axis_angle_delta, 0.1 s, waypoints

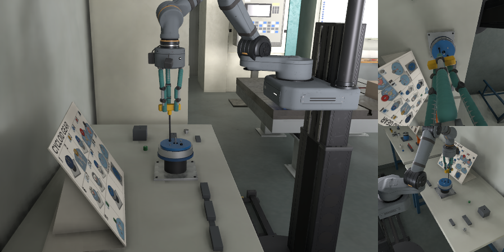R 541 160 235, 0 1 -100, -77 -64 0, 30. Base. Camera 558 1329 532, -7 -95 -30, -100 7 2

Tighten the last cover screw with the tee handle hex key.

position: 0.0 0.0 -0.4; rotation: -0.35 -0.61 -0.71 0.7; gripper: 2.0
base: 0.0 0.0 0.0
